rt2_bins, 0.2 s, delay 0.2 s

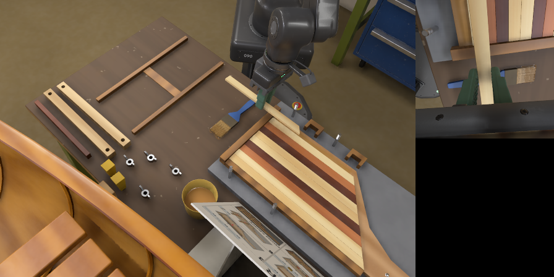R 440 -23 82, 12 -9 -99, 80 -58 15, 18. Base. Camera 1040 -97 846, -52 -6 -85, -14 99 2

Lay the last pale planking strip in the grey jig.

0 146 163 128 125 124 128 255 128 128 128
